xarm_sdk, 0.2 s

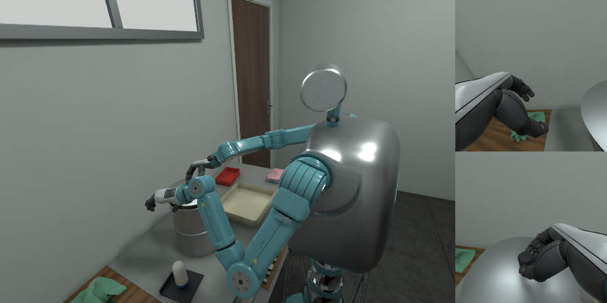R 557 173 331, 15 58 -80, 99 -13 9, 22, tips 15 27 124, 21 67 125, 4 61 125. L 503 366 349, 49 -6 -87, -69 -63 -35, 60, tips 15 -9 125, 21 -84 125, 4 -84 125. Base. Camera -117 722 851, 58 -71 -41, -79 -60 -9
right.set_servo_cartesian([556.6, 173.1, 331.1, 173.7, -36.3, 86.2])
right.set_gripper_position(197)
right.move_thumb(14.6, 26.9, 124.2)
right.move_index(21.5, 67.2, 125.1)
right.move_middle(3.7, 61.2, 125.0)
left.set_servo_cartesian([503.0, 366.1, 348.8, -157.9, -20.6, -55.9])
left.set_gripper_position(529)
left.move_thumb(15.3, -9.3, 124.5)
left.move_index(21.1, -84.1, 125.3)
left.move_middle(4.2, -84.1, 125.2)
base.move(0.0, 0.0, 0.0)

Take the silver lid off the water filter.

right.set_servo_cartesian([557.0, 172.8, 357.9, 173.8, -36.3, 86.2])
right.set_gripper_position(62)
right.move_thumb(16.4, 37.3, 121.6)
right.move_index(21.2, 61.8, 123.8)
right.move_middle(4.0, 57.9, 123.7)
left.set_servo_cartesian([502.9, 365.8, 348.3, -157.9, -20.6, -55.9])
left.set_gripper_position(531)
left.move_thumb(15.4, -9.2, 124.5)
left.move_index(21.0, -84.3, 125.3)
left.move_middle(4.2, -84.0, 125.3)
